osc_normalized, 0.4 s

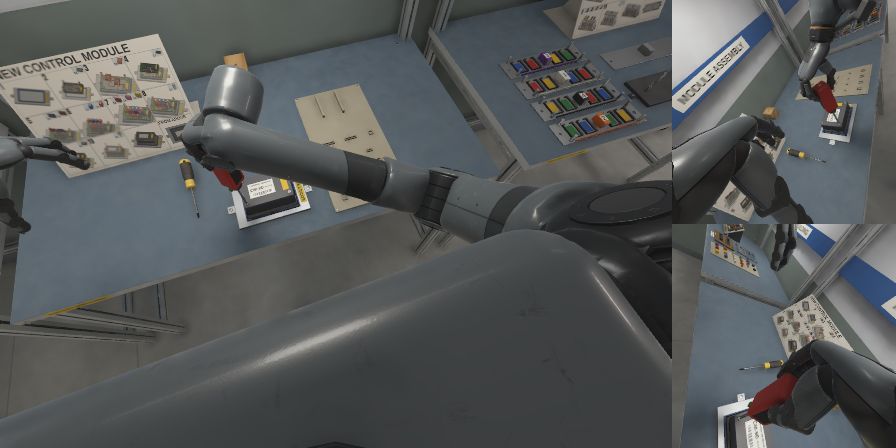R 529 82 1132, 2 -2 -100, 71 70 0, 36, tips 16 20 124, 26 71 125, 6 72 124, -15 69 121. L 487 328 1222, 1 0 -100, -77 64 0, 96, tips 17 16 120, 29 -109 121, 6 -110 123, -18 -110 119. Base. Head -20 66. Camera 104 -21 1637, 38 -14 -91, -35 -94 0

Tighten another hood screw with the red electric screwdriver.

[0.000, -0.001, -0.003, 0.000, 0.000, 0.000, 0.57, 0.007, 0.000, 0.000, 0.000, 0.000, 0.000, 0.000, 0.000, 0.000, -0.008, 0.004, 0.002, 0.000, 0.000, 0.000, 0.000, 0.000, 0.000, -1.00, 0.000, 0.000, 0.000, 0.000, 0.000, 0.000, 0.000, 0.000, 0.000, 0.000, 0.000, 0.000, 0.000, 0.000, 0.000, 0.000, 0.000]
